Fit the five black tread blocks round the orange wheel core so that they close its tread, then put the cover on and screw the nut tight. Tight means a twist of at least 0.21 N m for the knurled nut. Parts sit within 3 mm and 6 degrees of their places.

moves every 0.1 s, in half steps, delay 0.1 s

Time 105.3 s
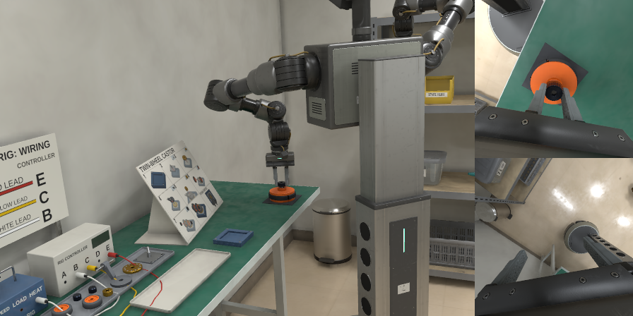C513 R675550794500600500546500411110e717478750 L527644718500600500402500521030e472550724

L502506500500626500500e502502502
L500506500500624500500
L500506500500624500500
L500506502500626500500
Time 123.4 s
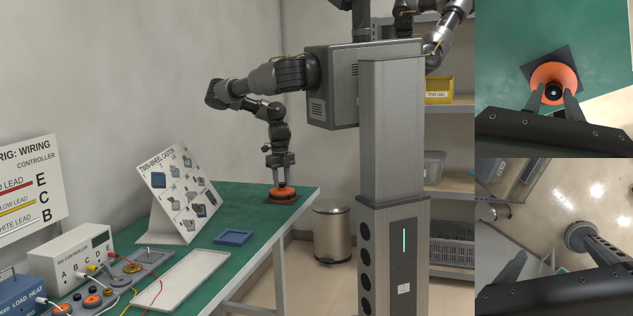C513 R675550795500600500546500411110e716478749 L527644718500600500587500550038e472549725

L498500500500384500500
L500500500500380500500
L500500500500380500500
L500500500500380500500e502498502
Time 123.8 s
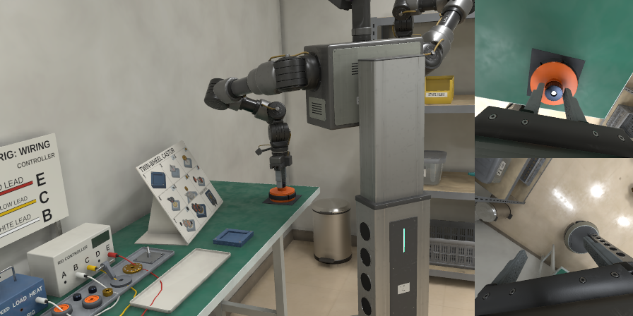C513 R675550795500600500546500411110e716478750 L527644718500600500535500594038e472549725

L500500500500380500500
L500500498500380500500
L502500500500380500500
L500500500500380500500
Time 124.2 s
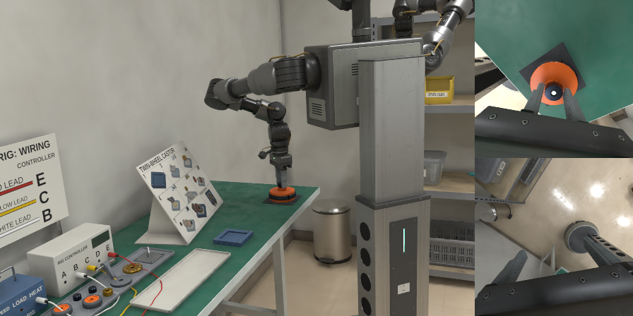C513 R675550795500600500546500411110e716478749 L527644718500600500458500591038e472549725

L500500500500380500500e502498500
L498500498500380500500
L500500500500380500500
L500500500500380500500
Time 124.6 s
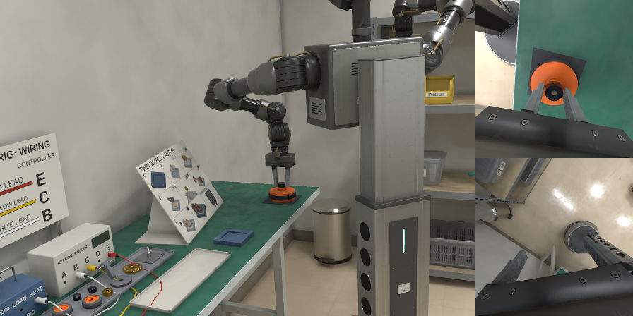C513 R675550795500600500546500411110e716478750 L527644718500600500406500534038e472549725

L500500500500380500500e502498502
L500500498498380500500
L500500500498380500500
L500500500500378500500
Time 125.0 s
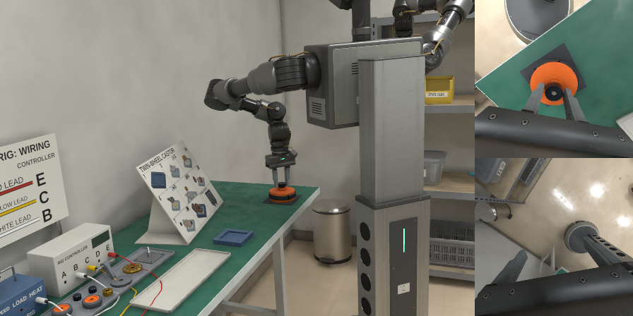C513 R675550795500600500546500411110e716478750 L527644718500600500409500457038e472549724

L500500500500378500500e502500502
L498500500500380500500
L498500500498380500500
L500500500498378500500
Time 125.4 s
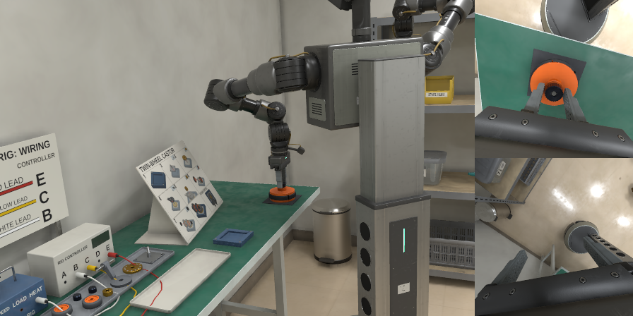C513 R675550794500600500546500411110e716478749 L527644718501600500467500406038e472549724

L500500500500380500500
L500500500500384502500e504498503
L500500500500408500500
L500500500500438500500
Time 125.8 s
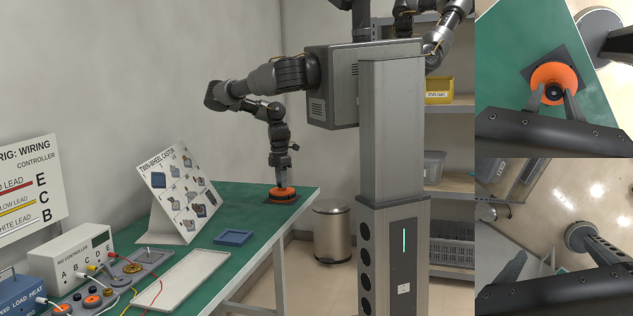C513 R675550795500600500546500411110e716478750 L527644718500600500543500410038e472550724

L500500498500468500500
hold
L500500500
L500500500500500500462
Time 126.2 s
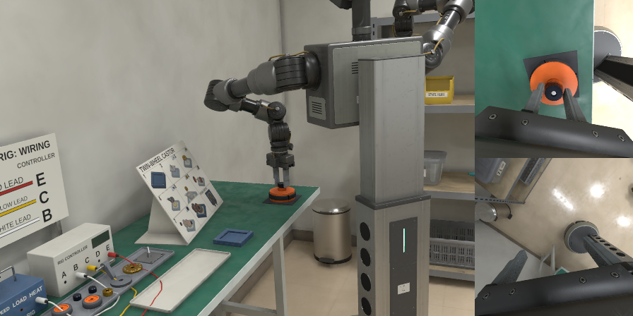C513 R675550795500600500546500411110e717478750 L527644718500600500567500426038e472550724

hold
hold
hold
L500500500
hold
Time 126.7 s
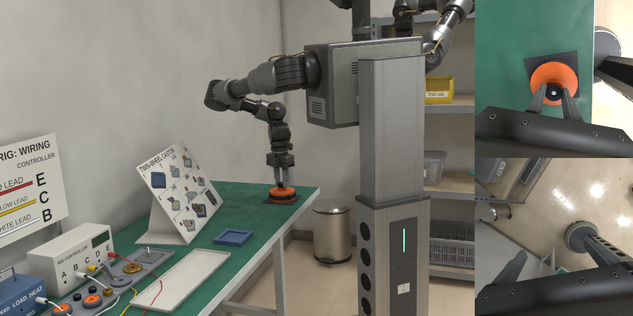C513 R675550795500600500546500411110e717478750 L527644718500600500568500426030e472550724

L500500500500504500500
L500504500500516500500
L502508500500534500500
L502508500500568500500e502504502
L502508500500598500500
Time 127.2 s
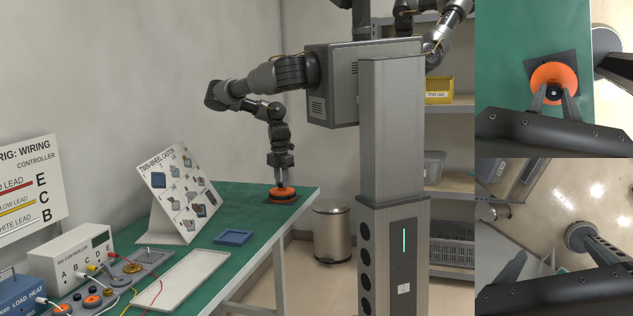C513 R675550794500600500546500411110e717478750 L527644718500600500560500420030e472550724

L502508500500618500500
L502508500500622500500e504504503
L502508500500622500500
L502508500500620500500
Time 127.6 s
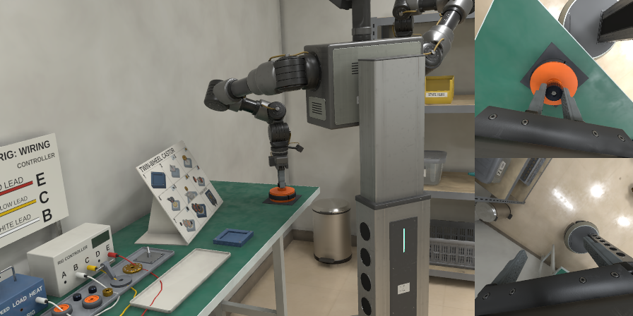C513 R675550794500600500546500411110e717478750 L527644718500600500495500400030e472550724

L502508500500622500500
L502508500500620500500e504502503
L502508500500622500500
L502508500500622500500
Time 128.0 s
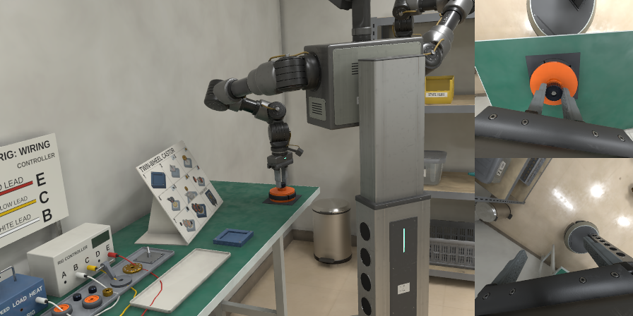C513 R675550794500600500546500411110e716478750 L527644718500600500426500433030e472549724

L502508500500622500500
L502508500500622500500e502504502
L502508500500622500500
L502508500500622500500
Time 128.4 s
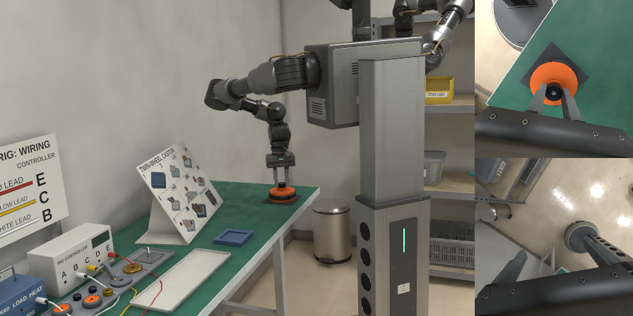C513 R675550794500600500546500411110e717478750 L527644718500600500400500506030e472549725

L502508500500622500500
L502508500500622500500e502502502
L502506500500624500500
L502506500500622500500
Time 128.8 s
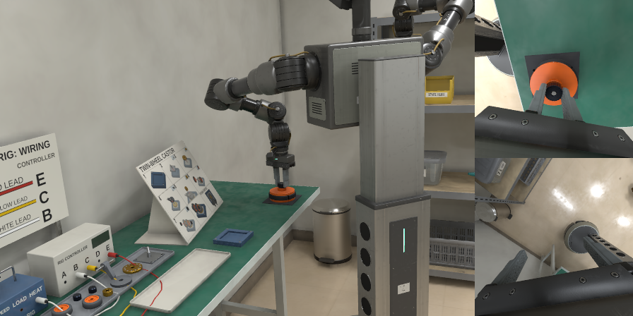C513 R675550794500600500546500411110e717478750 L527644718500600500434500575030e472549725

L502506500500622498500
L502506500500622498500e500502500
L502506500500624500500
L502506500500622500500
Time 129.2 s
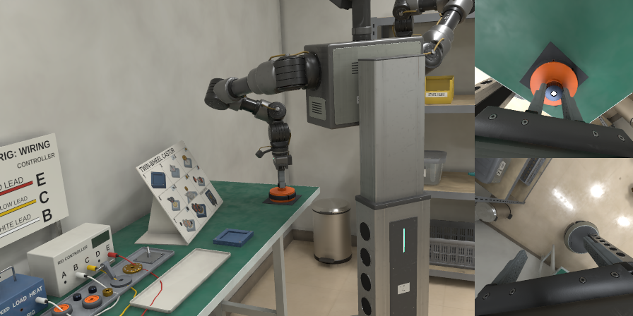C513 R675550794500600500546500411110e717478750 L527644718500600500507500600030e473549725

L502506500500622498500
L502506500500616500500e500502500
L500504500500594500500
L500500500500566500500
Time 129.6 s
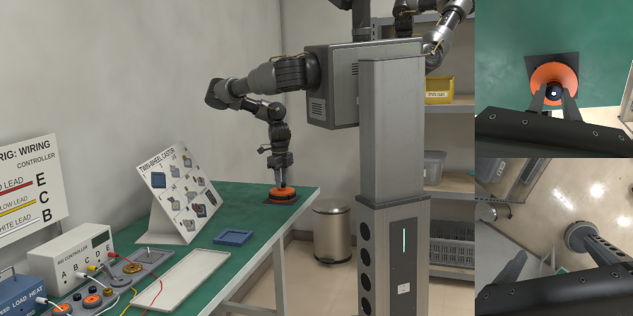C513 R675550794500600500546500411110e716478750 L527644718500600500575500566030e473548725

L500500500500534500500
hold
hold
hold
